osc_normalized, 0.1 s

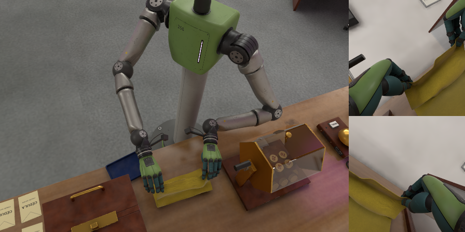R 660 259 105, 36 57 -74, 40 63 67, 0, tips 15 43 124, 23 54 127, 5 48 125, -12 48 122, -28 49 109. L 501 376 97, 64 40 -65, -56 -35 -76, 0, tips 12 -47 124, 22 -51 126, 1 -51 126, -13 -46 121, -27 -49 109. Camera 928 447 1094, -49 -29 -82, -59 81 6

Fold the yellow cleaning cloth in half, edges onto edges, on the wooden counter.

[0.022, 0.042, 0.009, 0.024, -0.016, -0.049, 1.00, 0.000, 0.000, 0.000, 0.000, 0.000, 0.000, 0.000, 0.000, 0.000, 0.000, 0.000, 0.000, 0.000, 0.000, 0.000, 0.028, 0.039, 0.003, 0.021, -0.040, -0.023, 1.00, 0.000, 0.000, 0.000, 0.000, 0.000, 0.000, 0.000, 0.000, 0.000, 0.000, 0.000, 0.000, 0.000, 0.000, 0.000]
